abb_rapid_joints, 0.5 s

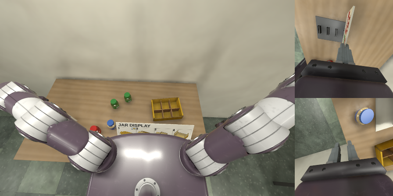R joints 57 29 32 119 -11 0 -36, 207 -411 161, 0 0 -100, 16 99 0, 24. L joints 60 50 33 48 1 48 -152, 315 632 178, 1 0 -100, 100 -2 1, 2. Torso joints 846. Base. Camera 9 3 905, 51 1 -86, 3 -100 0
T_ROB_R: MoveAbsJ [56.8,29.0,31.8,119.4,-11.3,-0.3,-36.4], vmax, fine, tool0;
T_ROB_R: g_MoveTo 24.4;
T_ROB_L: MoveAbsJ [60.4,50.1,32.9,48.3,0.8,48.4,-151.9], vmax, fine, tool0;
T_ROB_L: g_MoveTo 1.9;
Set_torso [845.9];
Set_base [0.0,0.0,0.0];

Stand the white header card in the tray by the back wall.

T_ROB_L: MoveAbsJ [60.4,48.3,32.8,49.3,0.6,49.6,-151.8], vmax, fine, tool0;
T_ROB_L: g_MoveTo 2.9;
